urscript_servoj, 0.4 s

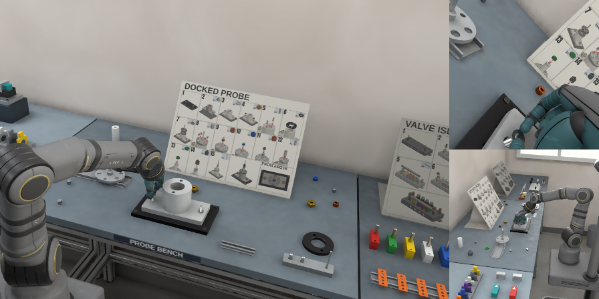R joints -23 -17 -48 124 6 37 -30, 402 -132 891, -3 2 -100, 100 -1 -3, 4, tips 15 26 91, 15 49 92, 6 37 56. Torso joints 388. Base. Camera -497 -519 1592, 86 19 -48, 26 -96 9
servoj([-0.4050, -0.2954, -0.8376, 2.1577, 0.0965, 0.6383, -0.5219])
rq_move(242)
set_thumb([0.015, 0.026, 0.091])
set_index([0.015, 0.049, 0.092])
set_middle([0.006, 0.037, 0.056])
set_torso([0.388])
set_base([0.000, 0.000, 0.0000])

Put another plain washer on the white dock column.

servoj([-0.4259, -0.2773, -0.8692, 2.1846, 0.1254, 0.5968, -0.5563])
rq_move(255)
set_thumb([0.015, 0.029, 0.090])
set_index([0.016, 0.046, 0.090])
set_base([0.000, 0.000, -0.0001])
